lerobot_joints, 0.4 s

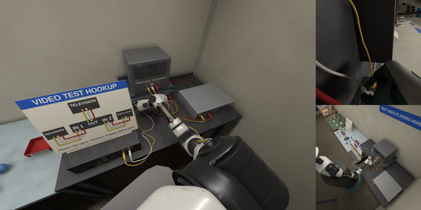R joints 19 24 86 63 -61 -106, 590 -296 45, 72 -7 -69, 13 99 2, 0, tips 15 37 124, 16 59 126, 7 44 65, -10 42 58, -21 41 53. Torso joints 367. Base. Head -38 45. Camera 67 -55 669, 53 -43 -73, -62 -79 1
{"j1.pos": 19.1, "j2.pos": 24.0, "j3.pos": 86.5, "j4.pos": 62.8, "j5.pos": -61.0, "j6.pos": -105.8, "grip.pos": 0, "thumb_x.pos": 15.1, "thumb_y.pos": 36.7, "thumb_z.pos": 124.0, "index_x.pos": 15.8, "index_y.pos": 58.9, "index_z.pos": 125.6, "middle_x.pos": 6.6, "middle_y.pos": 44.0, "middle_z.pos": 65.2, "ring_x.pos": -9.8, "ring_y.pos": 42.5, "ring_z.pos": 58.4, "little_x.pos": -21.4, "little_y.pos": 40.8, "little_z.pos": 52.7, "t1.pos": 366.9, "forward.pos": 0.0, "left.pos": 0.0, "turn_left.pos": 0.0, "pan.pos": -38.2, "tilt.pos": 45.2}

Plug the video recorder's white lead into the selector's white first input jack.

{"j1.pos": 17.4, "j2.pos": 20.9, "j3.pos": 89.6, "j4.pos": 56.1, "j5.pos": -56.0, "j6.pos": -96.8, "grip.pos": 0, "thumb_x.pos": 15.8, "thumb_y.pos": 42.6, "thumb_z.pos": 122.2, "index_x.pos": 16.7, "index_y.pos": 52.7, "index_z.pos": 123.6, "middle_x.pos": 6.5, "middle_y.pos": 44.3, "middle_z.pos": 64.9, "ring_x.pos": -9.9, "ring_y.pos": 42.7, "ring_z.pos": 57.9, "little_x.pos": -21.0, "little_y.pos": 40.8, "little_z.pos": 52.6, "t1.pos": 366.9, "forward.pos": -0.1, "left.pos": 0.1, "turn_left.pos": 0.0, "pan.pos": -38.2, "tilt.pos": 45.3}
